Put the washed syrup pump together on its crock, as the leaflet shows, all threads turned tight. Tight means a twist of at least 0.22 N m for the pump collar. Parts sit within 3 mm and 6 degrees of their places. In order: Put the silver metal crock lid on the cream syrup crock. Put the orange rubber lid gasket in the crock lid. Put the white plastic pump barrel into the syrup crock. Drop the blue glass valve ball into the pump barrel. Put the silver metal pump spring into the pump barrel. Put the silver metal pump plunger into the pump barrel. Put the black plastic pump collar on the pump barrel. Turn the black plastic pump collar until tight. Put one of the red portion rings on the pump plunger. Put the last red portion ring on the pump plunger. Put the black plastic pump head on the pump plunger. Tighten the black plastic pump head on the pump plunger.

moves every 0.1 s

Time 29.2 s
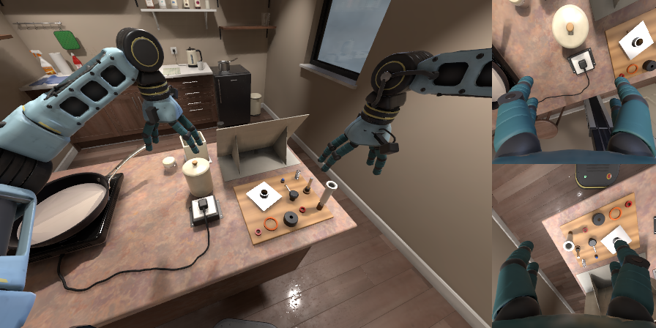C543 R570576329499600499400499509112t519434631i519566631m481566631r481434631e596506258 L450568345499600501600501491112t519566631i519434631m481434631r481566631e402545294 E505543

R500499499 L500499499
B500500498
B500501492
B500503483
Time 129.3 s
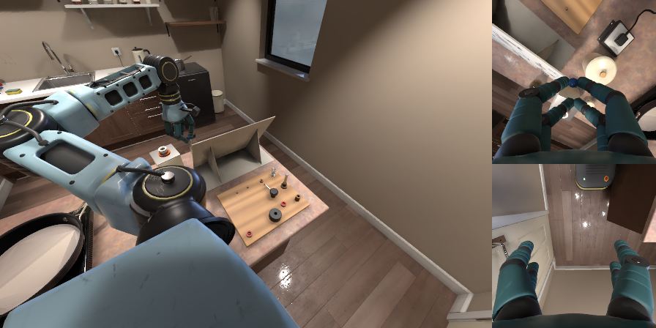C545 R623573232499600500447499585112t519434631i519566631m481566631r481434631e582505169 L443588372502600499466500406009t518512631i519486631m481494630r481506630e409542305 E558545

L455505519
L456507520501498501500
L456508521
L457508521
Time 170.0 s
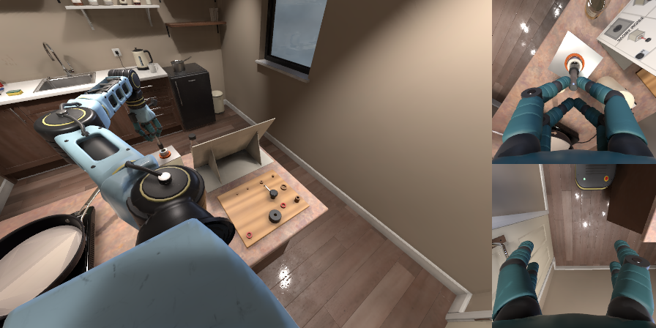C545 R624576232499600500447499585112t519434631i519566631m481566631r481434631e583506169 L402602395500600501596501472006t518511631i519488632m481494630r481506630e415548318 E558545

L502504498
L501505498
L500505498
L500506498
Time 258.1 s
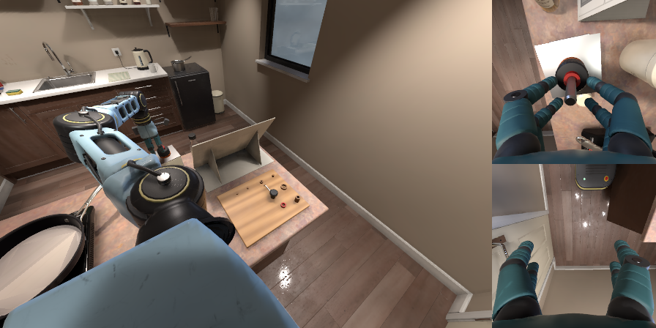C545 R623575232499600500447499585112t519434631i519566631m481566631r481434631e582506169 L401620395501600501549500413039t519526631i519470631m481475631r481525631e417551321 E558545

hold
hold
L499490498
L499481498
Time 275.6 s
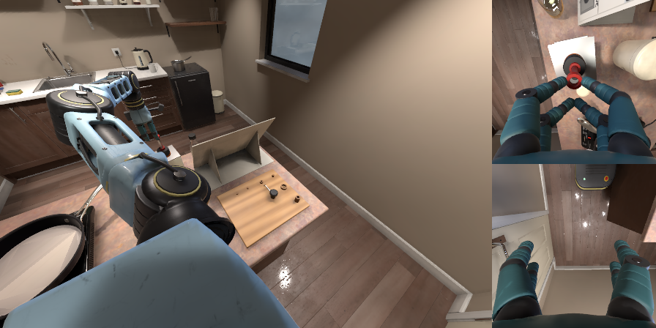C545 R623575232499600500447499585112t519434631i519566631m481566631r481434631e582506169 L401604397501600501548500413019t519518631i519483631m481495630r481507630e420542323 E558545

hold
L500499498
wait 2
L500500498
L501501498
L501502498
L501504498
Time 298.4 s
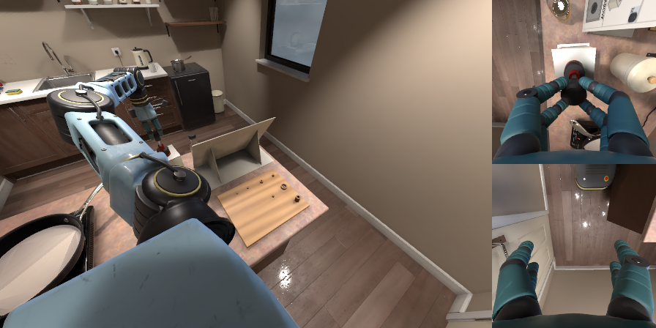C545 R623574232499600500447499585112t519434631i519566631m481566631r481434631e582506169 L404602399500600501560501420013t519514630i519485630m481486631r481514630e420541324 E558545

L500503498i501516493m501517493r501483493
L500504499t499489496i501519491m501520491r501481491
Lt499488496i501521490m501522490r501479490
Lt499486494i501523488m501524488r501476488
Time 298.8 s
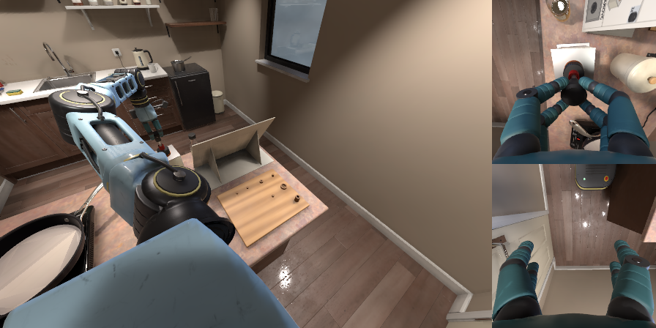C545 R623575233499600500447499585112t519434631i519566631m481566631r481434631e582506170 L404603399500600501560501420013t519514630i519485630m481486631r481514630e420542325 E558545

L499502499i501523489m501524488r501476488
L499502499i501523489m501524488r501476488
Li501522489m501524488r501476488
L499503499i501522489m501524488r501476488
Li501522489m501524488r501476488
Lt499487495i501522489m501524488r501476488
Li501522489m501524488r501476488
Li501522489m501524488r501476488
Li501522489m501524488r501476488
Li501522489m501524488r501476488
Li501522489m501524488r501476488
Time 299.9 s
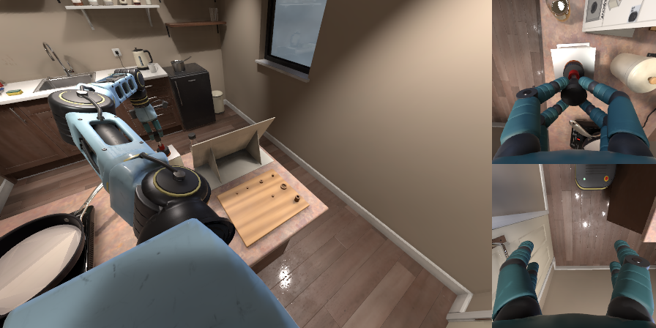C545 R623574233499600500447499585112t519434631i519566631m481566631r481434631e582506170 L404603399500600501560501420012t519514630i519486630m481486631r481514630e420542324 E558545

Li501522489m501524488r501476488
Li501522489m501524488r501476488
Li501522489m501524488r501476488
Li501522489m501524488r501476488
Li501522489m501524488r501476488
Li501522489m501524488r501476488
Li501522489m502524488r501476488
L500503500t499484493i501526486m501528485r501472485
L500504500t499478489i501534479m501535477r501465477
L500505500i501535478m501536476r501464476
Li501535477m501536476r501464476
L499505499i501535478m501535477r501464477
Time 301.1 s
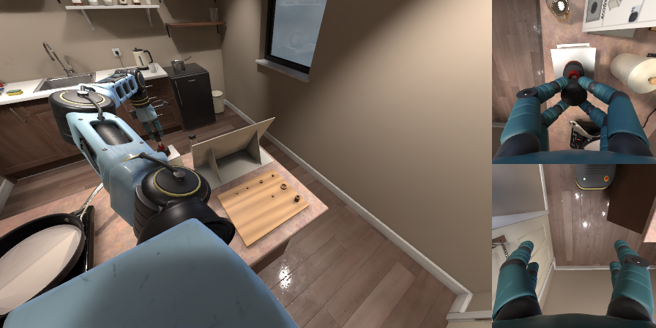C545 R623575233499600500447499585112t519434631i519566631m481566631r481434631e582506170 L404603399500600501560501420011t520514629i519486630m481487630r481513630e420542325 E558545

Li501535477m501535477r501464476
L499505499t498478489i501535478m501534478r501464477
Li501535478m501534478r501464477
L499506500i501535478m502534478r501464477
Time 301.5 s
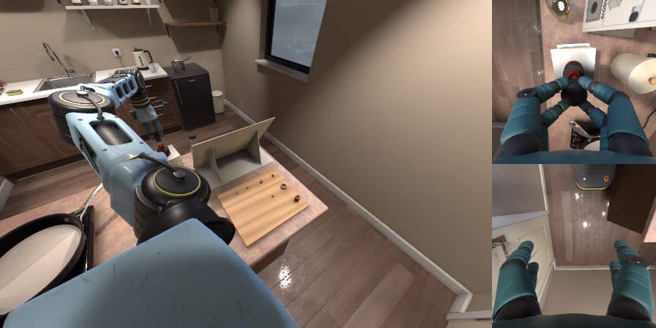C545 R623575233499600500447499585112t519434631i519566631m481566631r481434631e582506170 L404603399500600501560501420011t520514629i519486630m481488630r481513630e420542324 E558545

Li502535478m502534478r502465477
L499504499500500500500i502535478m502531480r502468479
Li502535478m502528482r502473482
L498503497i502535477m502527482r502473482
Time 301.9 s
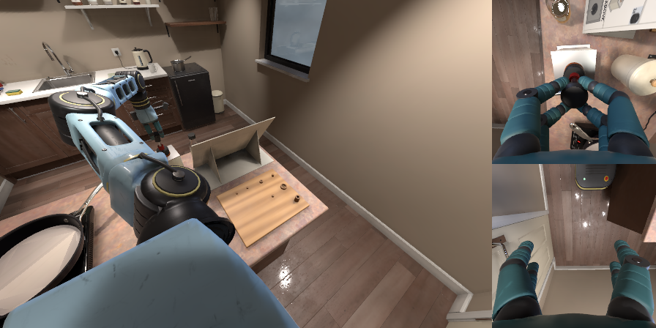C545 R623574232499600500447499585112t519434631i519566631m481566631r481434631e582505169 L404604399501600502560501420011t520514629i519486630m481493629r481508628e419542324 E558545

L498504497i502535477m502527482r502473482
Li502535477m502527482r502473482
L498504498i502535476m502526483r502474483
L499501498t500484491i500526483m500527480r500473481
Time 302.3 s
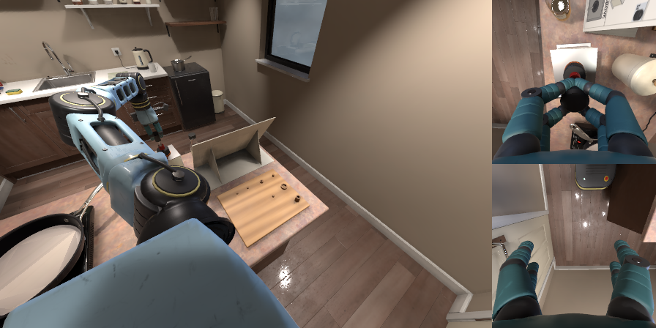C545 R623574232499600500447499585112t519434631i519566631m481566631r481434631e582505169 L404606399501600501560501420000t518506627i519495626m481496627r481504627e420543324 E558545

L500502498t500488495i500519490m500521487r500479488
L501504498t500509504i500494505m500491504r500504504
Li500495505
Li500497504r500502504
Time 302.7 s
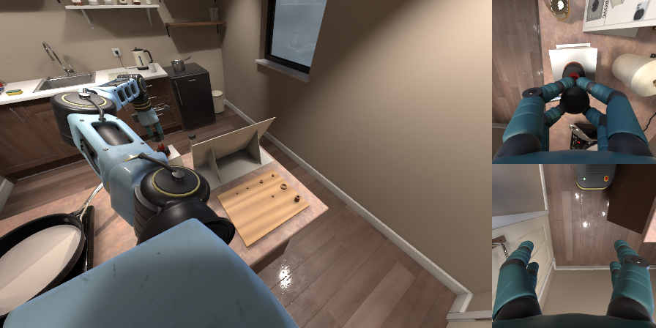C545 R623574232499600500447499585112t519434631i519566631m481566631r481434631e582506169 L404607399500600501560501420005t518513630i519491630m481490630r481507630e420543324 E558545

L499501499t500504502i500495502m500496502r500499502
Lt500502501r500497501
Lt500494498i500510496m500510496r500491495
Lt500483492i500526486m500525487r500477485
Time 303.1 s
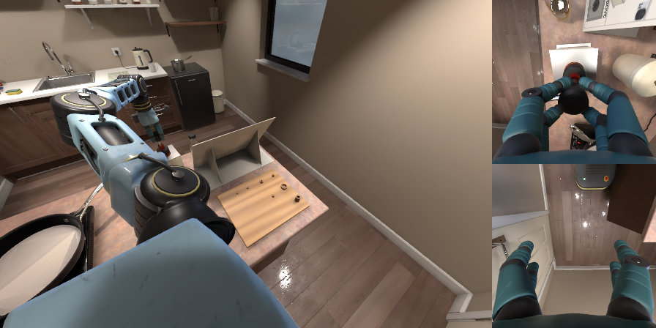C545 R623574232499600500447499585112t519434631i519566631m481566631r481434631e582506169 L405607399500600501560501420004t518512630i519492630m481491630r481504630e420543324 E558545

Lt500475486i500537474m500535475r500467474
Lm500533476r500468474
Lt500482490i500530478r500467474
hold
L500498498t500488494i500521487m500522486r500476484
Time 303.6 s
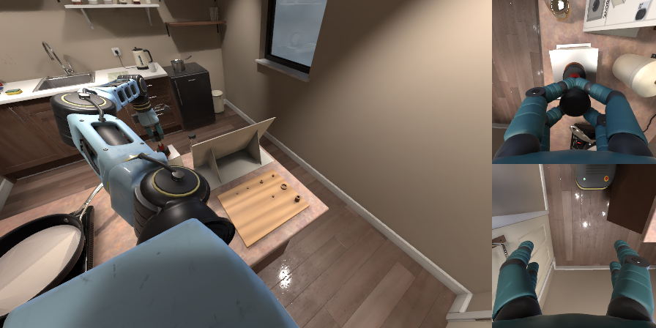C545 R624574232499600500447499585112t519434631i519566631m481566631r481434631e582506169 L405607399500600501560501420000t518507627i519497628m481494629r481503629e420543324 E558545

Lt500497499i500505498m500506498r500494497
Lt500501500i500498500m500498500r500502500
Lt500503500i500497500m500496500r500503500
Lt500507500i500491500m500492500r500509500
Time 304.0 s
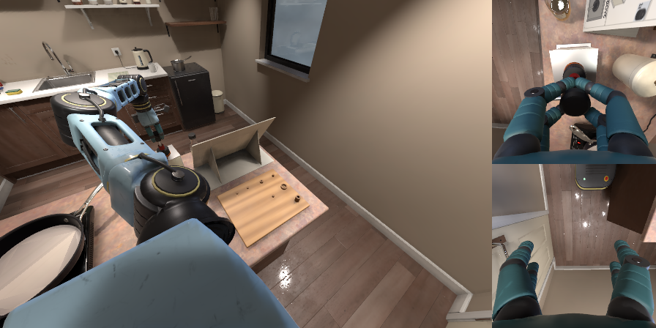C545 R624574232499600500447499585112t519434631i519566631m481566631r481434631e582506169 L405607399500600501560501420000t519509628i519494629m481491629r481506630e420543324 E558545

Lt500524502i500474501m500480501r500527500
Lt500526502i500470501m500477501r500534499
Lt500517502i500478501m500481501r500523500
Li500490501r500509500
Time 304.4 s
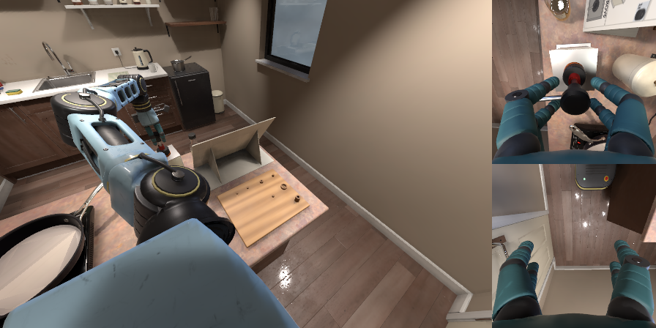C545 R623574232499600500447499585112t519434631i519566631m481566631r481434631e582506169 L405607399500600501560501420048t518533630i519469630m481471630r481534630e420543324 E558545

Lr500500501
Lt500500501
hold
hold
L499492498
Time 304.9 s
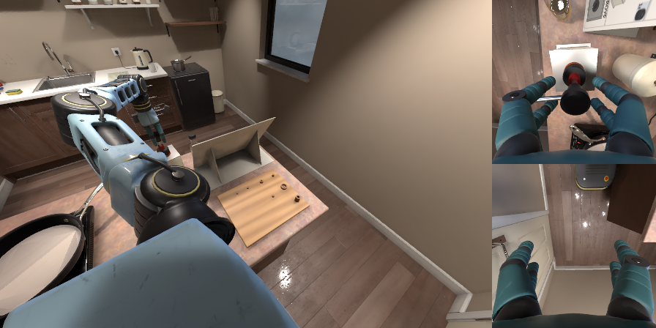C545 R623574232499600500447499585112t519434631i519566631m481566631r481434631e582506169 L405607399500600501560501420052t518534631i519466631m481467631r481534631e420543324 E558545

L499484498
L499473498
L499466498
L499466498
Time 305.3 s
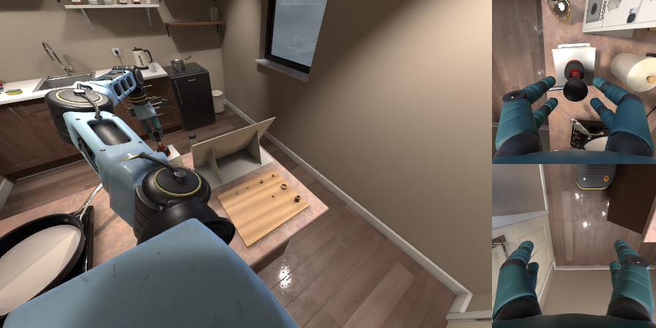C545 R623574232499600500447499585112t519434631i519566631m481566631r481434631e582506169 L404599399500600501560501420051t518534631i519466631m481467631r481534631e420541323 E558545

L500471499
L500481499
L500489499
hold
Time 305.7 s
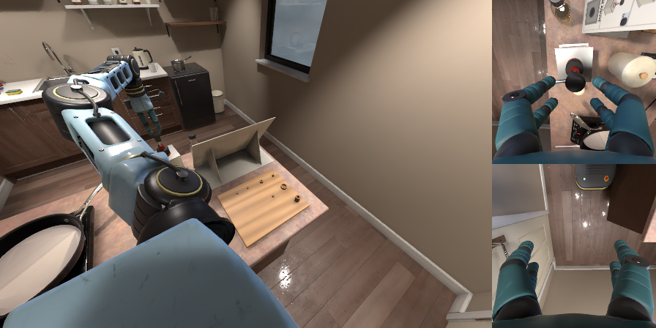C545 R623574232499600500447499585112t519434631i519566631m481566631r481434631e582506169 L404593399500600501560501420051t518534631i519466631m481467631r481534631e421539324 E558545

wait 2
Lm500499501
Lt500490502i500504502m500502503r500496502
Lt500470503i500511507m500509506r500490506
Lt500451497i500516508m500518508r500481508
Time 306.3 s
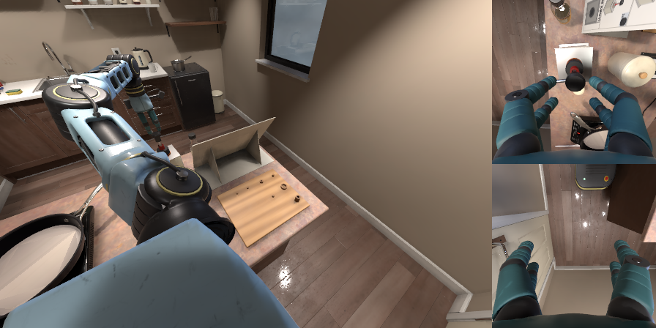C545 R623574232499600500447499585112t519434631i519566631m481566631r481434631e582506169 L404593399500600501560501420039t518524634i519469633m481468633r481531633e421539324 E558545

Lt500441484i500519506m500519506r500482507
Lt500455482m500516503r500484503
Lt500476487m500509501
Li500514500m500505500
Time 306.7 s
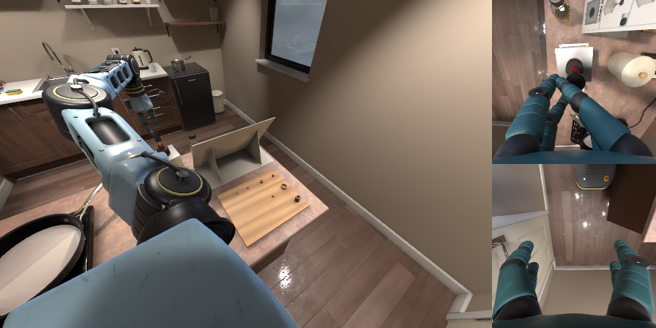C545 R623574232499600500447499585112t519434631i519566631m481566631r481434631e582506169 L404593399500600501560501420000t518480629i519470641m481486639r481513640e421539324 E558545

Lt500491493i500546489m500523493r500474491
Lt500500499i500581444m500562448r500439446
Lt500512503i500573391m500554393r500447393
Lt500514502i500554376m500538378r500471373
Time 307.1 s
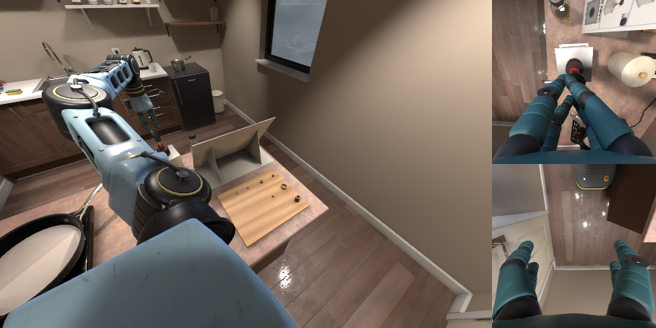C545 R623574232499600500447499585112t519434631i519566631m481566631r481434631e582506169 L404593399500600501560501420000t518496636i519488639m481494638r481502637e421539324 E558545

Lt500506498i500544378m500531373
Lt500493495i500533379m500532373
Lt500485496i500512387r500474374
Lt500478495
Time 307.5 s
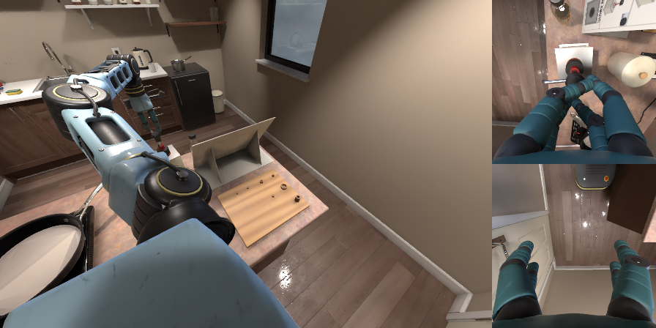C545 R623574232499600500447499585112t519434631i519566631m481566631r481434631e582506169 L404593399500600501560501420000t518527639i519521623m481493637r481501635e421539324 E558545

L501500498
L507501500
L513503501t500472496i500502399
L515505502
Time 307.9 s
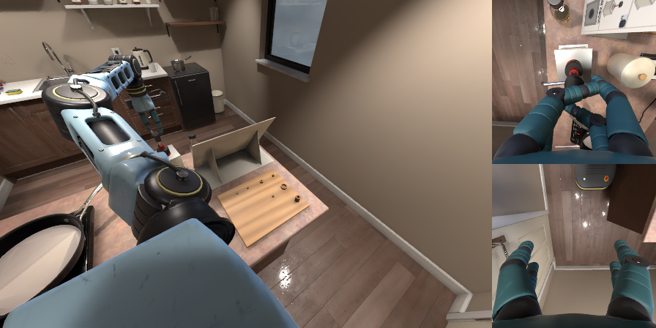C545 R623574232499600500447499585112t519434631i519566631m481566631r481434631e582506169 L406593400500600501560501420000t518533639i519527614m481483637r481487621e421539324 E558545

L514506501t500475497i500501400
L509505500t500473496r500483394
Lt500472496m500548379r500490394
Lm500546381
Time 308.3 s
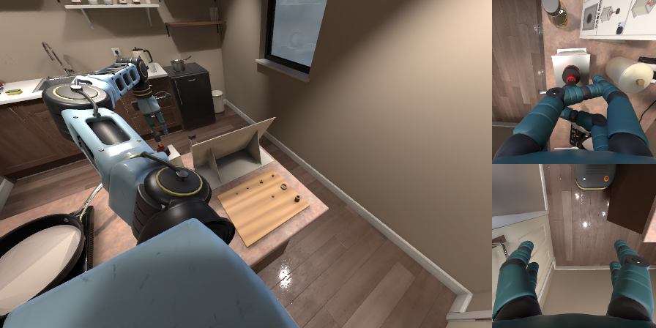C545 R623574232499600500447499585112t519434631i519566631m481566631r481434631e582506169 L410595400500600501560501420000t518535638i519529609m481482632r481482610e421539324 E558545

Lm500548382r500493400
Lt500472498m500548385r500492411
Lt500470496m500529397r500500429
Lt500470497m500522404r500501430
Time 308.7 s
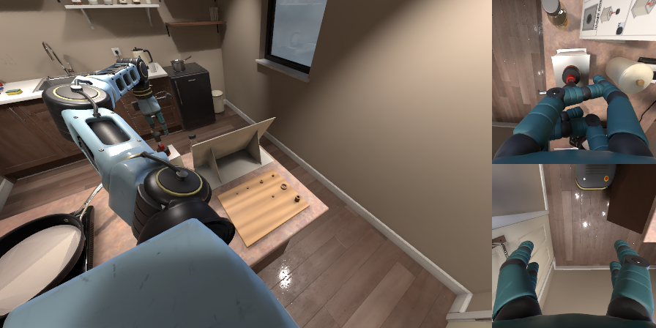C545 R623574232499600500447499585112t519434631i519566631m481566631r481434631e582506169 L410595400500600501560501420000t518536639i519529608m481506608r481473582e421539324 E558545

L500500499t500472498m500525404
L500501498t500473497m500525407
L500502498m500522407
L500503498m500524405
L500503499t500471498m500521405
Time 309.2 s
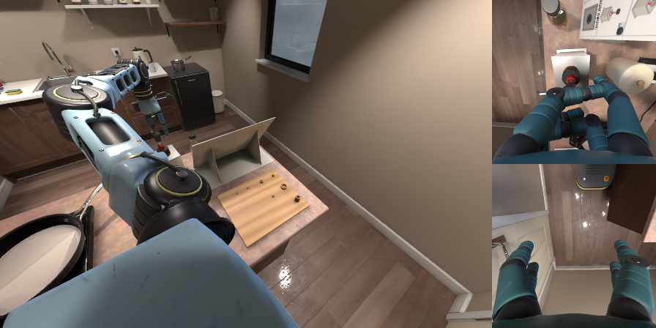C545 R623574232499600500447499585112t519434631i519566631m481566631r481434631e582506169 L410596400500600501560501420000t518537638i519530607m481506607r481473582e421539324 E558545

L500503499t500468496m500525408
L499503499
L499503499t500471497m500522407
L500503498t500474498m500524405
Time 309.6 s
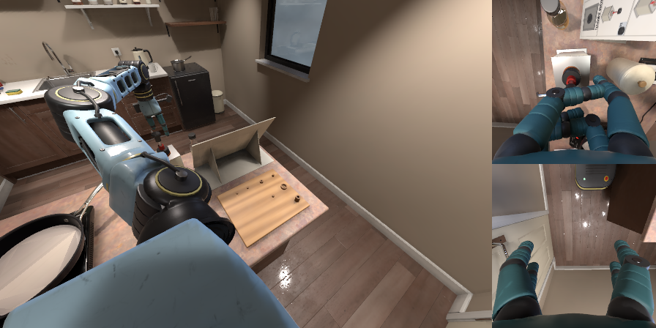C545 R623574232499600500447499585112t519434631i519566631m481566631r481434631e582506169 L410597400500600501560501420000t518536638i519530607m481506607r481473582e421540324 E558545

L500503498t500472497m500524406
L500502498m500521405
Lt500473498m500526408
Lt500472497m500521404
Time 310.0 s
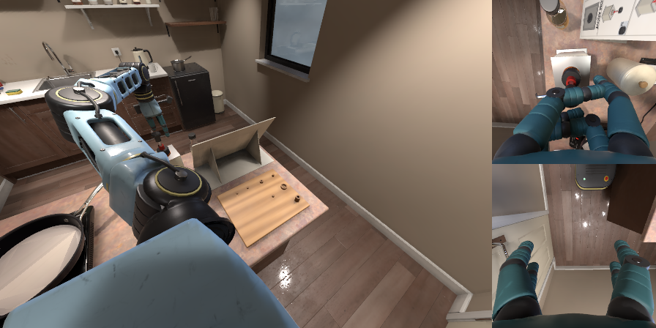C545 R623574232499600500447499585112t519434631i519566631m481566631r481434631e582506169 L410599400500600501560501420000t518537638i519530606m481506607r481473582e421540324 E558545

Lm500521405
Lt500473498m500522406
Lt500472497m500522407
Lt500473498m500523408
L500501498m500525408
L500503498t500472498m500522408
L500505498m500523408
L500506499
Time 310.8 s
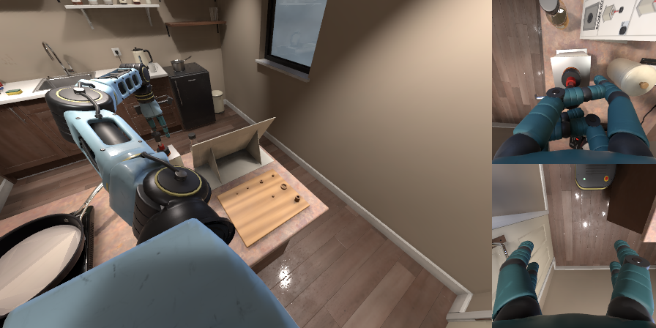C545 R623574232499600500447499585112t519434631i519566631m481566631r481434631e582506169 L410600400500600501560501420000t518537638i519530606m481506607r481473582e420540324 E558545

L500507499t500473498m500525408
L500507498t500471497m500522408
L500507498t500472498
L500506498t500473498m500523408
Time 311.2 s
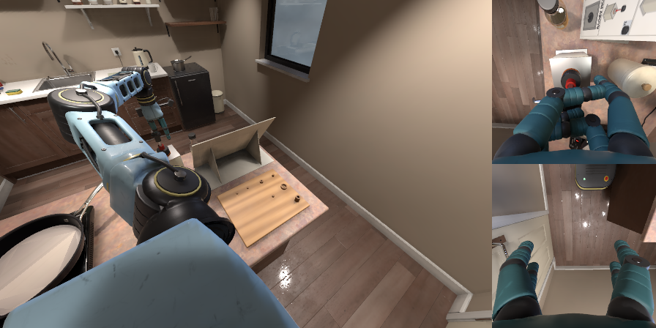C545 R623574232499600500447499585112t519434631i519566631m481566631r481434631e582506169 L410602400500600501560501420000t518537638i519530606m481506607r481473582e420541324 E558545

L500505498t500472498m500525409
L500504498m500522408
L500504498t500473498m500523408
L500504498t500471497
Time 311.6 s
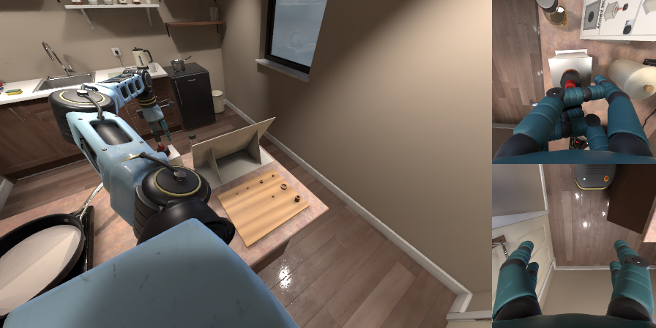C545 R623574232499600500447499585112t519434631i519566631m481566631r481434631e582506169 L410604400500600501560501420000t518538638i519530606m481506607r481473582e420542324 E558545

L499503498t500472498
L499503498t500473498m500521406
L499504499t500472498m500516398
L499499499m500507391
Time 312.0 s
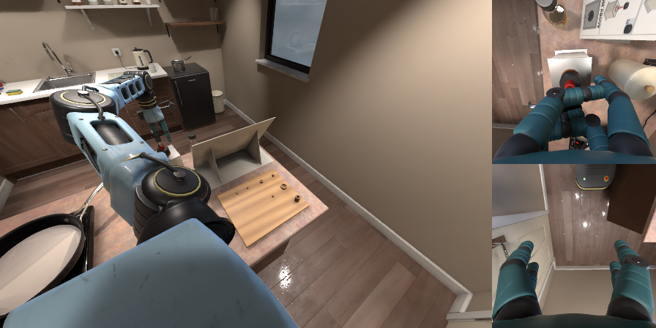C545 R623574232499600500447499585112t519434631i519566631m481566631r481434631e582506169 L410605400500600501560501420000t518537638i519530605m481507606r481473581e420542325 E558545

Lt500473498m500504392r500501431
Lt500471498m500505392
Lt500472498m500503392
Lt500473498m500504392
